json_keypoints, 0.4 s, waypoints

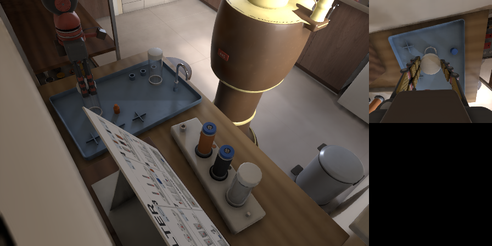R 747 -73 158, 0 0 -100, -12 -99 0, 57. Base. Camera 873 583 720, -42 -48 -77, -81 58 8
{"arm": {"points": [747.5, -73.5, 278.0, 751.8, -34.9, 158.1, 742.5, -111.7, 158.0]}, "base": [0.0, 0.0, 0.000]}

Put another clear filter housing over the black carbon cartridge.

{"arm": {"points": [726.8, -32.0, 399.4, 730.3, 0.7, 279.4, 722.4, -64.3, 279.4]}, "base": [0.2, 0.0, 0.000]}
